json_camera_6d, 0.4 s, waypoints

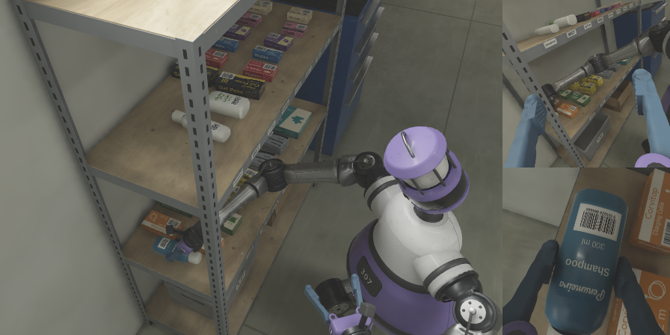R -269 291 1529, -58 44 69, 34 -63 69, 62. L 190 279 1012, -25 -65 72, 97 -18 18, 100. Camera 1404, 0 -69 -72
{"right": {"position": [-0.269, 0.291, 1.529], "rotation": [-0.742, -0.635, -0.215, 0.343, -0.635, 0.693], "gripper": 0.062}, "left": {"position": [0.190, 0.279, 1.012], "rotation": [-0.010, -0.739, -0.674, 0.968, -0.176, 0.178], "gripper": 0.100}}

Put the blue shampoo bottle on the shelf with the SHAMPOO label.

{"right": {"position": [-0.175, 0.248, 1.502], "rotation": [-0.753, -0.631, -0.188, 0.391, -0.658, 0.644], "gripper": 0.053}, "left": {"position": [0.190, 0.279, 1.012], "rotation": [-0.010, -0.739, -0.674, 0.968, -0.176, 0.179], "gripper": 0.100}}
